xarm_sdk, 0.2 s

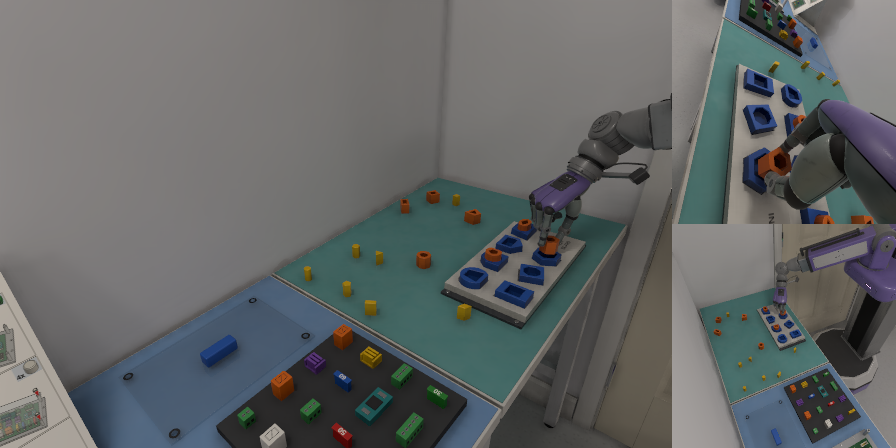R 501 -118 809, 1 1 -100, 50 87 2, 7, tips 15 27 122, 15 66 123, 7 32 70, -8 29 64, -17 31 56. Base. Camera 280 704 1272, 63 -62 -47, -72 -69 -6
arm.set_servo_cartesian([500.8, -118.4, 808.7, 179.1, 0.0, 150.1])
arm.set_gripper_position(66)
arm.move_thumb(15.1, 27.0, 122.0)
arm.move_index(15.1, 66.5, 122.8)
arm.move_middle(6.8, 32.1, 69.6)
arm.move_ring(-7.7, 29.0, 63.8)
arm.move_little(-17.2, 30.9, 56.0)
base.move(0.0, 0.0, 0.0)

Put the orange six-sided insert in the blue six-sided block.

arm.set_servo_cartesian([501.4, -117.3, 807.3, 179.1, -0.1, 150.1])
arm.set_gripper_position(0)
arm.move_thumb(17.2, 48.2, 114.9)
arm.move_index(18.6, 46.7, 117.9)
arm.move_middle(6.7, 32.0, 69.3)
arm.move_ring(-7.8, 29.2, 62.8)
arm.move_little(-16.7, 30.9, 56.4)
base.move(0.0, -0.2, 0.0)
